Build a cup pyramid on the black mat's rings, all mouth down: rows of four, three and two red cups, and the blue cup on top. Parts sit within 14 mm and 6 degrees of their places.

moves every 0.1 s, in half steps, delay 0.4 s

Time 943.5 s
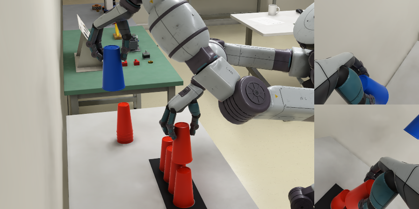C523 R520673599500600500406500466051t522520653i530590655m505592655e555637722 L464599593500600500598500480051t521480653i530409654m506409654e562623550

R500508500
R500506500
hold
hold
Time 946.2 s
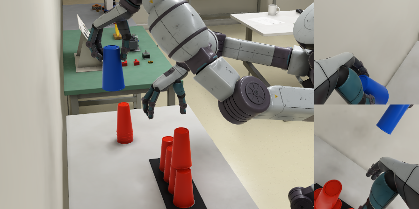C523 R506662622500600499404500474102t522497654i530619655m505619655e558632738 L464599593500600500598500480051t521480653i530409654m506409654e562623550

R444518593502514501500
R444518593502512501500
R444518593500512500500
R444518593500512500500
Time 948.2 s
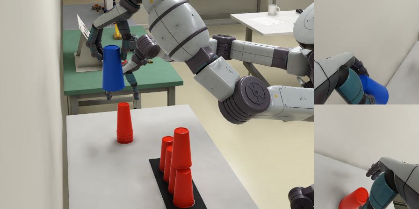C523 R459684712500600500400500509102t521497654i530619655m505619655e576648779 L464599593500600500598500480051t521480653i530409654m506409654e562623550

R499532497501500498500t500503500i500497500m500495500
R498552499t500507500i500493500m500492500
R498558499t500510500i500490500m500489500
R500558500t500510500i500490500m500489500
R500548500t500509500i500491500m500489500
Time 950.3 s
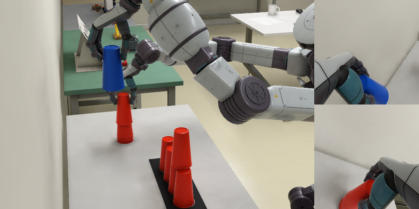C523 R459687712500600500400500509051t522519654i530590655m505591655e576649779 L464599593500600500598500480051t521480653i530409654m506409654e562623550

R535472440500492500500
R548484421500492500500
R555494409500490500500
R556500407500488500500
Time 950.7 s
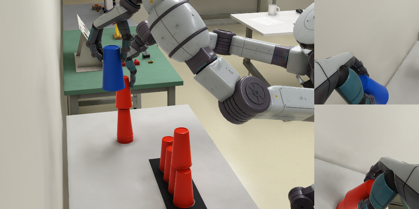C523 R460668711500600500400500509051t522519653i530590654m506590655e575640777 L464599593500600500598500480051t521480653i530409654m506409654e562623550

R554506406499486497500
R553510408499486497500
R555510409499486497500
R556510407500484500500e486498476
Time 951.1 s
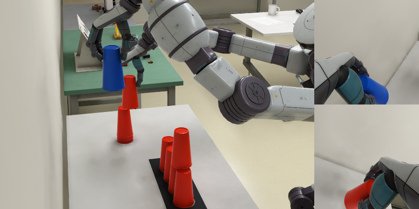C523 R469663695499600500400499503051t522519653i530590654m506590655e574638775 L464599593500600500598500480051t521480653i530409654m506409654e562623550

R556508407500484500500e485494473
R555508409498484499500
R555512409499486497500
R555512409499486497500t501506500m500496499
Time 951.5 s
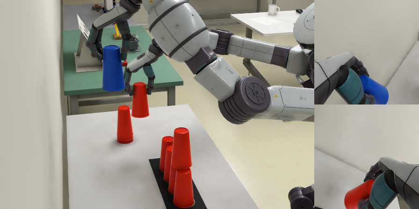C523 R481665676500600500400500493051t522519653i530590654m506590655e571639770 L464599593500600500598500480051t521480653i530409654m506409654e562623550

R554510406500486500500
R554510406500486500500
R556510407498488499500
R554510411498488499500
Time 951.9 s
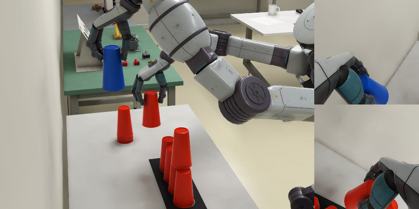C523 R493667657500600500402500481051t522519653i530590654m506590655e567638764 L464599593500600500598500480051t521480653i530409654m506409654e562623550

R549508420500490500500
R543508430500494500500
R530506450498496499500
R518502471
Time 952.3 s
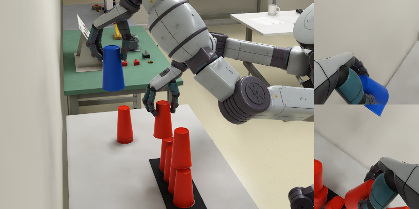C523 R505669637500600500404500472051t522518654i530589654m506590655e562638753 L464599593500600500598500480051t521480653i530409654m506409654e562623550

R507500488
R502500496
hold
hold
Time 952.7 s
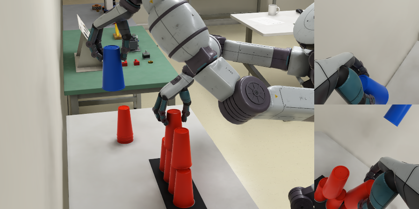C523 R514671622500600500406500467051t523518654i530589654m506590655e559638743 L464599593500600500598500480051t521480653i530409654m506409654e562623550

R501506498502498501500
R502516496
R503522495
R501522494
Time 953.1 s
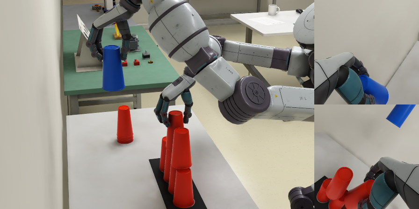C523 R515671620500600499406500467051t523518654i530589654m506590655e559638742 L464599593500600500598500480051t521480653i530409654m506409654e562623550

R500520496
R501518498
R503514499
R500510500
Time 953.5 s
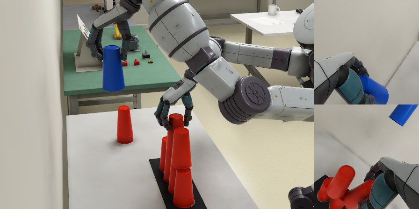C523 R515675620500600500406500466051t523518654i530589654m506590655e558639742 L464599593500600500598500480051t521480653i530409654m506409654e562623550

R500506500
hold
hold
hold
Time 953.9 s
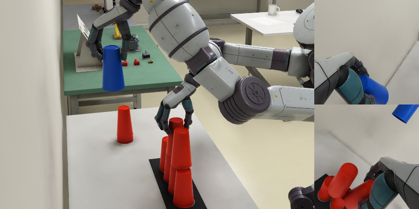C523 R516678619500600500406500466051t523518654i530589654m506590655e558641742 L464599593500600500598500480051t521480653i530409654m506409654e562623550

Rt500503500i500499500m500498500
R500500500t499500500i500499500m500499500
Rt500499500i500501500m500501500
Ri500501500
Rt500499500i500502500m500502500
R500500500t500499500
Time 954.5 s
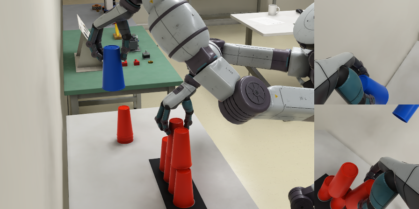C523 R516678619500600500406500466051t523518654i530590654m506590655e558642742 L464599593500600500598500480051t521480653i530409654m506409654e562623550

R500496500t500495500i500505500m500506500
R500492500t500493500i500510500m500511500
R500484500t499491500i500513500m500513500
R500472500t499491500i500513500m500513500
R500450500t499490500i500512500m500511500
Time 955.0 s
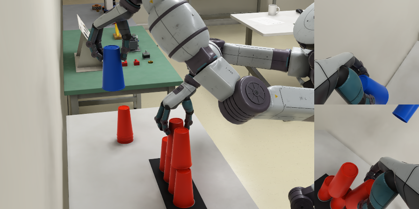C523 R516678619500600500406500466055t522516654i530592655m506592655e558642742 L464599593500600500598500480051t521480653i530409654m506409654e562623550

R499434502t500489500i499512500m500511500
R490436515500502500500t500489500i499511500m500510500
R477454533500504500500t500494500
R458478559500506500500t500499500
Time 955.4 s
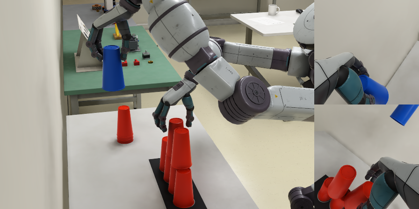C523 R515674619500600500406500466080t522506654i530606655m506607655e558640741 L464599593500600500598500480051t521480653i530409654m506409654e562623550

R442498580500508500500
R435512590500510500500
R435518590500512500500
R435522590500514500500
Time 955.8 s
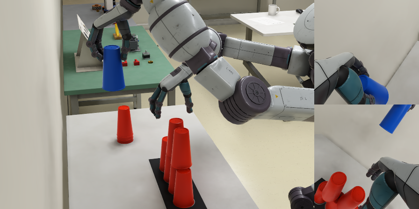C523 R512662624500600500405500467103t521495654i530619655m506618655e559633742 L464599593500600500598500480051t521480653i530409654m506409654e562623550

R436524591500514500500
R437526589500514500500
R435526590502516501500
R435526590502516501500
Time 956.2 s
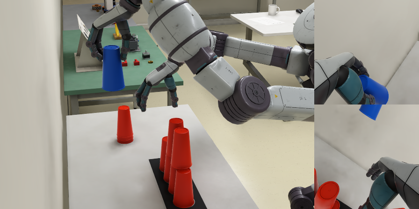C523 R498665642500600500403500475102t521496654i529619655m506619655e563636753 L464599593500600500598500480051t521480653i530409654m506409654e562623550

R437526589499516502500
R441528591499516502500
R444530593502514501500
R445530595502514501500
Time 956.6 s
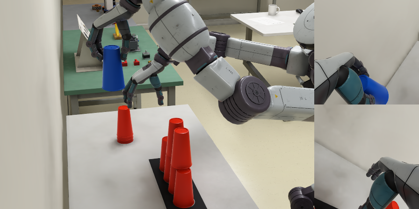C523 R484670661501600500401501486102t521496654i529619655m506619655e566640762 L464599593500600500598500480051t521480653i530409654m506409654e562623550

R448530595501514503500
R453532598499512502500
R460534597500512500500
R468534592502510501500
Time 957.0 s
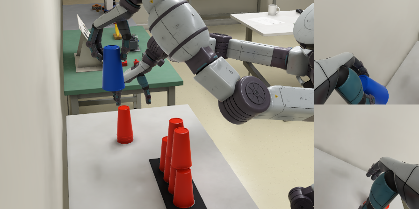C523 R472676681501600500400501497102t521496654i529619655m506619655e570643769 L464599593500600500598500480051t521480653i530409654m506409654e562623550

R474530580501508503500
R483522557
R490514535
R497506514
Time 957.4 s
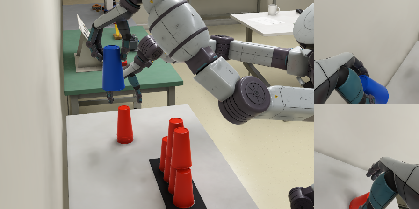C523 R462683701501600500400501506102t521496654i529619655m506619655e573647775 L464599593500600500598500480051t521480653i530409654m506409654e562623550

hold
hold
hold
R499514502500502500500i500499500m500499500
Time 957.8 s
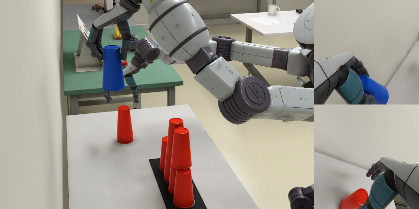C523 R459687712500600500400500508102t521496654i529619655m506619655e576650779 L464599593500600500598500480051t521480653i530409654m506409654e562623550

R499532502t500503500i500495500m500496500
R499552502t500506500i500492500m500492500
R500560500t500509500i500490500m500490500
R502560501t500509500i500489500m500489500
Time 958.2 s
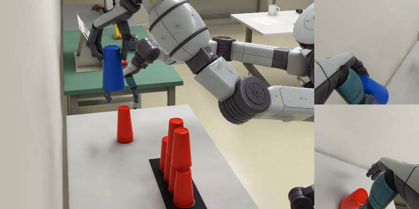C523 R459688712500600500400500508102t521496654i529619655m506619655e576650779 L464599593500600500598500480051t521480653i530409654m506409654e562623550

R502548501t500509499i500489500m500489499
R500534500t500508499i500489500m500489499
R500518500t500509500i500489500m500489500
Rt500509500i500489500m500489500
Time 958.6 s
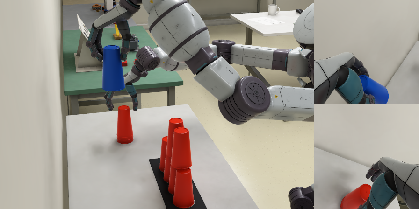C523 R459699712500600500400500509086t522503654i529610655m506610655e577654780 L464599593500600500598500480051t521480653i530409654m506409654e562623550

R500502500t500511500i501489500m500489500
Rt500510500i501495500m500495500
R500498500t500499500i500499500m500499500
R500488500t500502499i500498499
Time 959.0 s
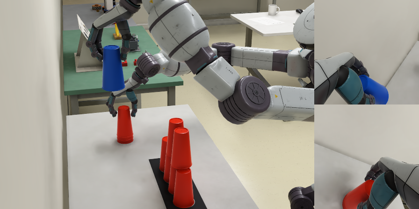C523 R459705712500600500400500509062t522514653i529596655m506596654e577658780 L464599593500600500598500480051t521480653i530409654m506409654e562623550

R500474500t500504499i500496499m500498499
R500448500t500507499i500495499m500497499
R501424498
R501402498
